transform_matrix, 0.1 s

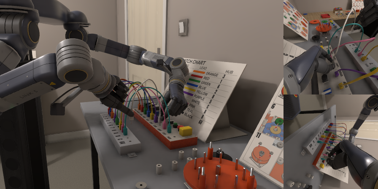R 428 -248 134, 65 36 -67, -49 87 0, 0, tips 15 36 123, 16 56 125, 6 45 63, -10 43 56, -22 42 51. L 514 -67 64, -50 -28 -82, -49 87 0, 0, tips 16 -36 124, 16 -57 125, 6 -45 63, -11 -43 56, -22 -42 51. Base. Camera 554 -814 316, -15 96 -22, 99 15 0
right matrix: -0.583 -0.494 0.646 0.428 -0.335 0.870 0.363 -0.248 -0.741 -0.005 -0.672 0.134; gripper: 0.000; thumb: 0.015 0.036 0.123; index: 0.016 0.056 0.125; middle: 0.006 0.045 0.063; ring: -0.010 0.043 0.056; little: -0.022 0.042 0.051
left matrix: -0.714 -0.491 -0.499 0.514 -0.402 0.871 -0.283 -0.067 0.574 -0.001 -0.819 0.064; gripper: 0.000; thumb: 0.016 -0.036 0.124; index: 0.016 -0.057 0.125; middle: 0.006 -0.045 0.063; ring: -0.011 -0.043 0.056; little: -0.022 -0.042 0.051
base: 0.000 0.000 0.000

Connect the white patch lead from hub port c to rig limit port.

right thumb: 0.017 0.048 0.119; index: 0.019 0.043 0.120; middle: 0.006 0.045 0.064; ring: -0.011 0.043 0.056; little: -0.021 0.041 0.051
left matrix: -0.714 -0.491 -0.499 0.513 -0.403 0.871 -0.281 -0.067 0.573 0.000 -0.820 0.061; thumb: 0.018 -0.050 0.119; index: 0.018 -0.043 0.120; middle: 0.006 -0.044 0.063; little: -0.022 -0.041 0.051
